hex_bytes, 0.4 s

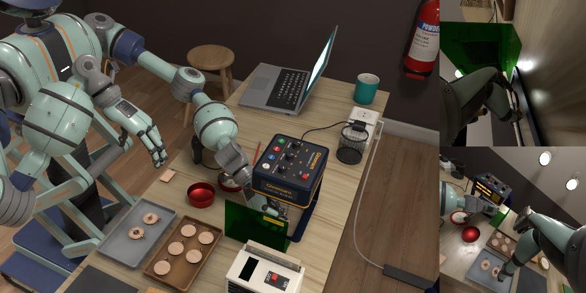R -179 614 735, 0 100 0, 89 0 -45, 96, tips 15 -12 123, 21 106 124, 4 106 125, -13 107 122. L 166 851 731, 81 58 -9, 11 0 99, 33, tips 14 -14 124, 15 -80 126, 6 -44 75, -10 -40 66. Camera 862, 0 63 77, 100 0 0

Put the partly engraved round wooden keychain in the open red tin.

8008008008008008000008008008008008008008008008008008008007E980A7F0800800800BC38017D17FB8048397F8800800800800800800
